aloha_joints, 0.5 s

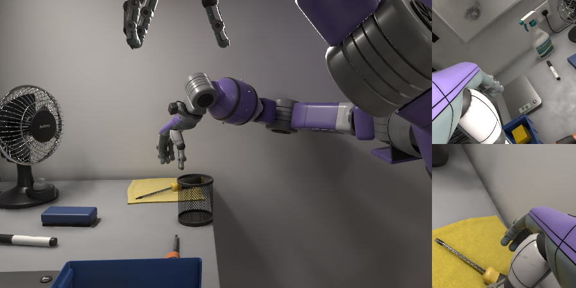R joints 112 53 -65 92 46 -103 78, 600 -357 89, 0 0 -100, 62 -78 0, 60, tips 15 9 125, 21 84 125, 4 85 125, -13 85 121. L joints 145 21 -53 72 66 -115 42, 557 111 384, 0 0 -100, -100 0 0, 96, tips 15 12 123, 21 -106 124, 4 -106 125, -13 -107 122. Torso joints 356. Camera 537 657 354, -5 -98 -21, -100 5 0
[2.530, 0.365, -0.925, 1.258, 1.152, -2.011, 0.726, 1.00, 0.015, 0.012, 0.123, 0.021, -0.106, 0.124, 0.004, -0.106, 0.125, -0.013, -0.107, 0.122, 1.947, 0.928, -1.129, 1.609, 0.810, -1.797, 1.361, 0.63, 0.015, 0.009, 0.125, 0.021, 0.084, 0.125, 0.004, 0.085, 0.125, -0.013, 0.085, 0.121, 0.356]

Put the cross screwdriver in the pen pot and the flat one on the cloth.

[2.532, 0.363, -0.925, 1.255, 1.152, -2.011, 0.725, 1.00, 0.015, 0.012, 0.123, 0.021, -0.106, 0.124, 0.004, -0.106, 0.125, -0.013, -0.107, 0.122, 2.065, 0.771, -1.141, 1.585, 0.862, -1.840, 1.274, 0.63, 0.015, 0.009, 0.125, 0.021, 0.084, 0.125, 0.004, 0.084, 0.125, -0.013, 0.086, 0.121, 0.356]
